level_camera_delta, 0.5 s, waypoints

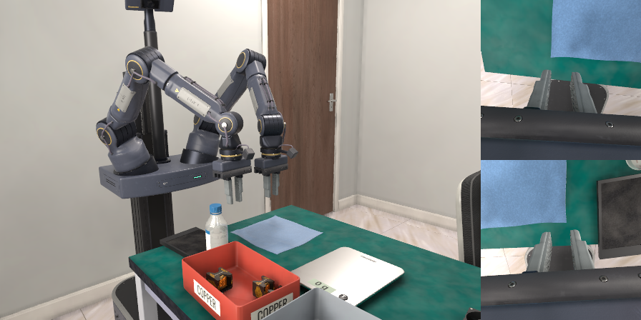R -28 322 988, 3 100 -3, -77 0 -64, 24. L 93 343 1106, 0 100 0, -77 0 -64, 25. Camera 431, -1 20 98, 100 3 0

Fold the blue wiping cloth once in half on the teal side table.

R500539512503500503500 L503519496500500500497
